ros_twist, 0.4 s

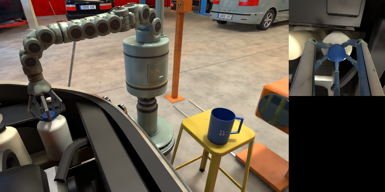R 160 -630 739, 0 0 -100, 76 64 0, 55, tips 0 -33 191, 32 -10 191, 20 27 191, -20 27 191, -32 -10 191. Camera 1030 -540 1271, -77 39 -51, 46 89 -2

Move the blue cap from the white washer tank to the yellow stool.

twist: {linear: {x: 0.000, y: 0.000, z: 0.059}, angular: {x: 0.00, y: 0.00, z: 0.00}}
gripper: {position: 0.040}
thumb: {thumb_x: 0.000, thumb_y: 0.000, thumb_z: 0.000}
index: {index_x: 0.000, index_y: 0.000, index_z: 0.000}
middle: {middle_x: 0.000, middle_y: 0.000, middle_z: 0.000}
ring: {ring_x: 0.000, ring_y: 0.000, ring_z: 0.000}
little: {little_x: 0.000, little_y: 0.000, little_z: 0.000}
